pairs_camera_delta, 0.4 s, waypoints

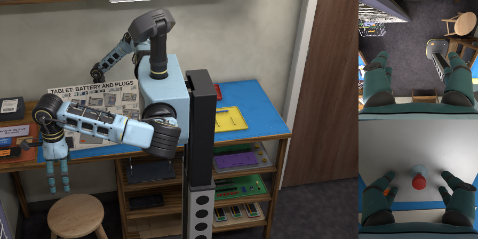R -409 -66 2391, -1 81 59, 99 -9 13, 90, tips 18 -53 131, 19 53 131, -19 53 131, -19 -53 131. L -341 154 1295, -1 81 59, -16 -58 80, 112, tips 19 66 131, 19 -66 131, -19 -66 131, -19 66 131. Base. Camera 2227, 1 -81 -59

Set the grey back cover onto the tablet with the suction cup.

R: position x=+0 y=-3 z=-2 rotation rx=-0.1 ry=-0.1 rz=-0.2 grip=+1 thumb thumb_x=+0 thumb_y=-1 thumb_z=+0 index index_x=+0 index_y=-1 index_z=+0 middle middle_x=+0 middle_y=-1 middle_z=+0 ring ring_x=+0 ring_y=+0 ring_z=+0 | L: position x=-1 y=-1 z=+1 rotation rx=-0.1 ry=+0.0 rz=+0.0 | base forward=+0 left=+0 turn_left=+0.0
